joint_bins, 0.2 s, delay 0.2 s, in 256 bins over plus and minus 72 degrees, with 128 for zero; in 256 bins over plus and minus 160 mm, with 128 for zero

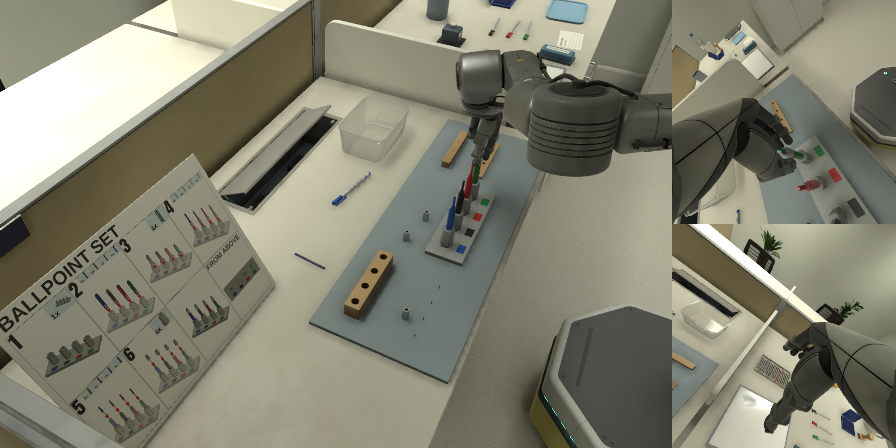R joints 64 76 -29 103 -105 89 -143, 605 -319 417, 0 0 -100, 100 0 0, 104, tips 9 -10 133, 25 112 135, 7 113 135, -11 113 131. L joints 78 56 -85 113 97 -49 -25, 571 117 137, 0 17 -98, 3 98 17, 21, tips 16 -32 134, 26 -69 135, 6 -70 135, -11 -43 71. Torso joints 708. Base. Camera 394 1126 865, 33 -65 -69, -89 -46 1

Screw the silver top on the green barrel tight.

128 128 128 128 128 128 128 255 128 128 128 128 128 128 128 128 128 128 128 128 120 127 132 135 97 112 185 52 128 128 128 128 128 128 128 128 128 128 128 128 127 128 128 128
